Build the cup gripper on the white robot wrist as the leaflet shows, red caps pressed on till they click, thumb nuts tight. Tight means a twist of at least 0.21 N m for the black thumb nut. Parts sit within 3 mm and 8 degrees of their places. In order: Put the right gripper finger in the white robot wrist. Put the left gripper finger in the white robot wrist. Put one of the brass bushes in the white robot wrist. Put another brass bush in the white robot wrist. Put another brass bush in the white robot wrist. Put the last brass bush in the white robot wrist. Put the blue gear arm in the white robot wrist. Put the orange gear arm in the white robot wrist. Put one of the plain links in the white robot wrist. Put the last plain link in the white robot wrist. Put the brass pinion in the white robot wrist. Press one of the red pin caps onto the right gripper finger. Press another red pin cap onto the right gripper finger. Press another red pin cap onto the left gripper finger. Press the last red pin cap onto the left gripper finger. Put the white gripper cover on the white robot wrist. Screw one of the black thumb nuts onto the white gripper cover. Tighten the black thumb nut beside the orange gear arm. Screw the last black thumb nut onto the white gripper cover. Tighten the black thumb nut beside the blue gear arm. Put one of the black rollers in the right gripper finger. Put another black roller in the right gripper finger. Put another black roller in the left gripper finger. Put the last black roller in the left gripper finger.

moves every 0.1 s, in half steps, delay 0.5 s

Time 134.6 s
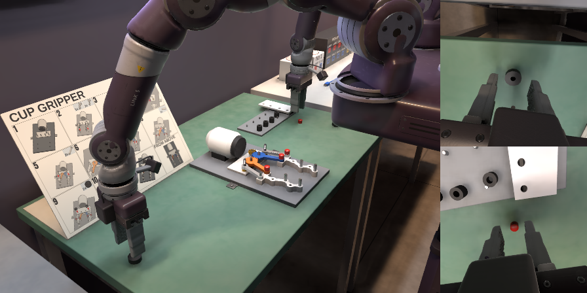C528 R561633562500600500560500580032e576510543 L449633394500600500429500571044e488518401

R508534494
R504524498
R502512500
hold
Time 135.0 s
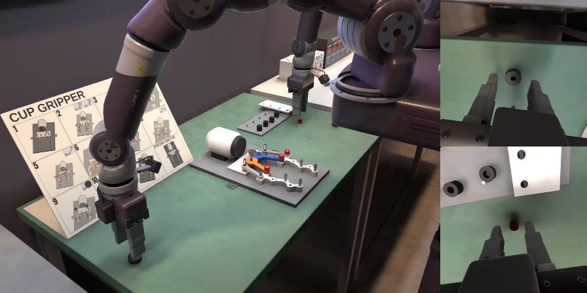C528 R563637560500600500560500580032e575513544 L449633394500600500429500571044e488518401

hold
R502498500500500500468
hold
hold
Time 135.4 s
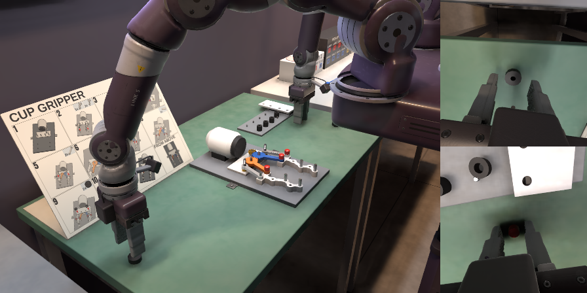C528 R564643560501600500560500580032e575518545 L449633394500600500429500571044e488518401

hold
hold
hold
R502478498
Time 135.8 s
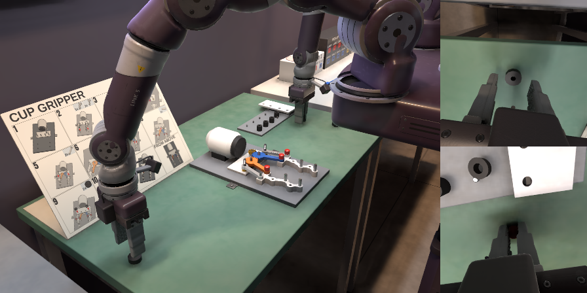C528 R564643560501600500560500580013e575518545 L449633394500600500429500571044e488518401

R498460492
R490460467
R477468441
R468478422
R462486410
R459488404498500502500
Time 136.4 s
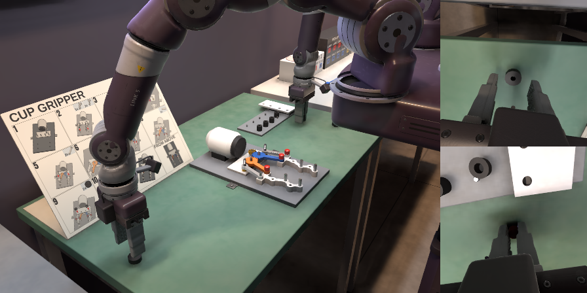C528 R563640560500600500560500580013e575514544 L449633394500600500429500571044e488518401

R461488404
R462488406
R460488406
R458486406
